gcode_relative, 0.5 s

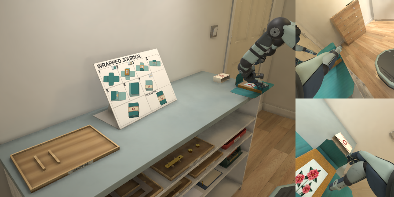R 592 -74 920, 0 0 -100, 100 5 0, 78, tips 12 -6 104, 18 85 105, 4 84 105, -11 85 102. L 441 75 877, -29 -2 -96, -5 100 0, 25, tips 47 -87 62, 23 -120 81, 3 -128 86, -15 -121 83. Base. Camera -64 1372 1397, 68 -61 -40, -67 -75 0

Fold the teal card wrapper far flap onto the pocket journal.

T1 G91 G1 X-13.6 Y0.9 Z-1.5 A-0.4 B-0.3 C-0.5 S78.2
T2 G91 G1 X0.0 Y0.0 Z0.0 A0.0 B0.0 C0.0 S25.2
T2 M100 (ring) 1.9 -0.7 -1.0
